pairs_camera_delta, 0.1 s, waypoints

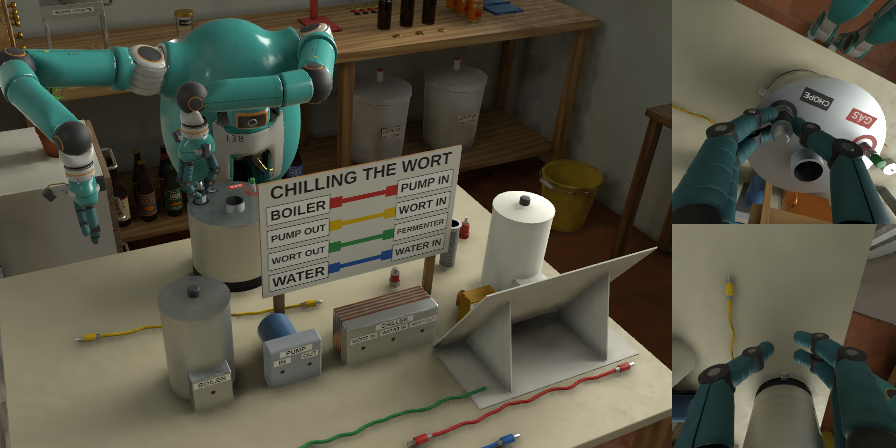R -545 19 1597, -2 84 55, -49 -49 72, 21, tips 0 -20 146, 12 19 147, -12 18 146. L -324 -83 1708, -3 84 55, 72 -37 59, 13, tips 0 15 146, 12 -15 147, -12 -15 147. Base. Camera 1877, 2 -84 -55

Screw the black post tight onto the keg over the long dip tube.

R: position x=+0 y=+0 z=+0 rotation rx=+0.1 ry=-0.3 rz=+0.5 grip=+1 thumb thumb_x=+0 thumb_y=+0 thumb_z=+0 index index_x=+0 index_y=+0 index_z=+0 middle middle_x=+0 middle_y=+0 middle_z=+0 | L: position x=+0 y=+0 z=+1 rotation rx=+0.3 ry=-12.9 rz=-8.4 grip=+12 thumb thumb_x=+0 thumb_y=+7 thumb_z=+0 index index_x=+0 index_y=-7 index_z=+0 middle middle_x=+0 middle_y=-7 middle_z=+0 | base forward=+0 left=+0 turn_left=+0.0
